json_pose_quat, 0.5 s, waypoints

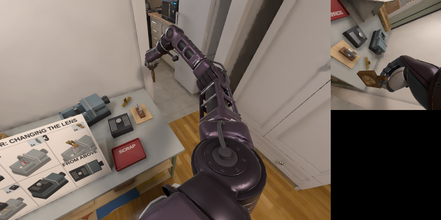R 568 -466 290, 38 -24 -89, 54 84 0, 8, tips 13 27 104, 20 48 105, 5 47 106, -9 36 47, -18 35 43. Base. Head -48 47. Camera 104 -62 612, 45 -50 -74, -74 -67 0
{"arm": {"position": [0.568, -0.466, 0.290], "rotation": [0.224, 0.274, 0.933, -0.065], "gripper": 0.008, "thumb": [0.013, 0.027, 0.104], "index": [0.020, 0.048, 0.105], "middle": [0.005, 0.047, 0.106], "ring": [-0.009, 0.036, 0.047], "little": [-0.018, 0.035, 0.043]}, "base": [0.000, 0.000, 0.000], "head": [-0.835, 0.828]}

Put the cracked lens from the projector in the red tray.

{"arm": {"position": [0.548, -0.424, 0.271], "rotation": [0.229, 0.268, 0.935, -0.031], "gripper": 0.000, "thumb": [0.013, 0.039, 0.100], "index": [0.018, 0.041, 0.102], "middle": [0.004, 0.042, 0.102], "ring": [-0.009, 0.035, 0.047], "little": [-0.018, 0.035, 0.042]}}
